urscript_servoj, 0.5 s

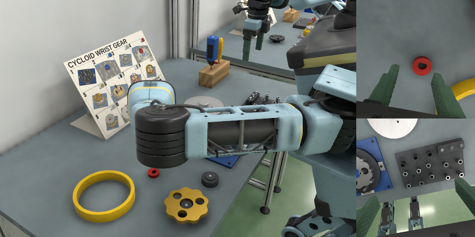R joints 131 49 -89 122 -69 97 -106, 383 -201 269, 0 0 -100, 0 -100 0, 110. L joints 117 49 -110 105 -90 74 -114, 479 260 67, 0 0 -100, -18 98 0, 48. Torso joints 455. Base. Camera 12 855 688, 46 -70 -54, -84 -54 0
servoj([2.2922, 0.8604, -1.5450, 2.1237, -1.2118, 1.6974, -1.8521]) # right
rq_move(0) # right
servoj([2.0396, 0.8618, -1.9155, 1.8379, -1.5742, 1.2980, -1.9957]) # left
rq_move(144) # left
set_torso([0.455])
set_base([0.000, 0.000, 0.0000])

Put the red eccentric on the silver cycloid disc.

servoj([2.0228, 0.8877, -1.9239, 1.8327, -1.5928, 1.2830, -2.0210]) # left
set_base([0.000, 0.000, 0.0001])
